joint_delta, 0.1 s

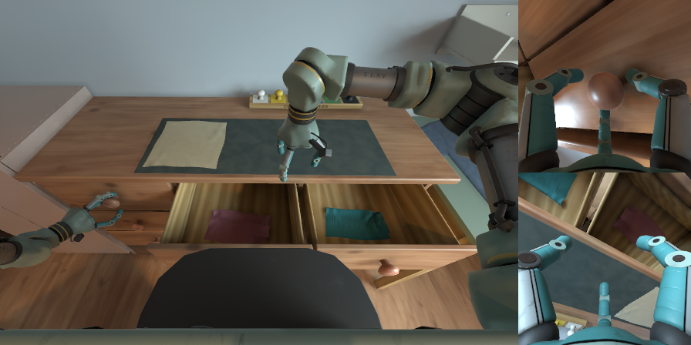R joints 96 27 -92 104 -120 109 132, 474 -92 978, 0 -1 -100, 0 100 -1, 98, tips 0 -57 147, 50 28 147, -49 28 147. L joints 52 67 -120 57 49 57 -66, 491 556 732, 86 -31 -41, 26 95 -18, 68, tips 0 42 147, 36 -21 147, -37 -21 147. Torso joints 360. Base. Head 0 50. Camera 102 2 1389, 63 0 -77, 0 -100 0

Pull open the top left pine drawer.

R500500500500500500500501t500500500i500500500m500500500 L501496500494499499504498t500500500i499500500m501500500 B500500500
